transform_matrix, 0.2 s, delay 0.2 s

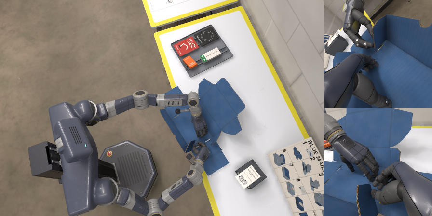R 584 -102 850, -13 70 -71, 98 19 1, 6, tips 16 36 125, 21 57 125, 4 57 125, -13 58 122, -28 60 109. L 626 0 816, 1 0 -100, 5 100 0, 88, tips 15 5 125, 21 -98 125, 3 -98 124, -13 -99 121, -32 -96 107. Base. Camera 446 -359 2353, 1 34 -94, 94 -32 -10
right matrix: -0.140 0.981 -0.132 0.584 0.692 0.193 0.696 -0.102 0.708 0.006 -0.706 0.850; gripper: 0.006; thumb: 0.016 0.036 0.125; index: 0.021 0.057 0.125; middle: 0.004 0.057 0.125; ring: -0.013 0.058 0.122; little: -0.028 0.060 0.109
left matrix: -0.999 0.047 0.009 0.626 0.047 0.999 -0.002 0.000 -0.009 -0.002 -1.000 0.816; gripper: 0.088; thumb: 0.015 0.005 0.125; index: 0.021 -0.098 0.125; middle: 0.003 -0.098 0.124; ring: -0.013 -0.099 0.121; little: -0.032 -0.096 0.107
base: 0.000 0.000 0.000

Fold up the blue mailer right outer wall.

right matrix: -0.137 0.980 -0.141 0.625 0.704 0.197 0.682 -0.181 0.697 -0.006 -0.718 0.851; gripper: 0.007; thumb: 0.014 0.035 0.125; little: -0.028 0.060 0.110
left matrix: -0.999 0.038 0.003 0.627 0.038 0.999 0.026 0.004 -0.002 0.026 -1.000 0.806; gripper: 0.084; thumb: 0.014 0.005 0.124; index: 0.022 -0.097 0.126; middle: 0.005 -0.093 0.127; ring: -0.013 -0.100 0.122; little: -0.032 -0.098 0.105
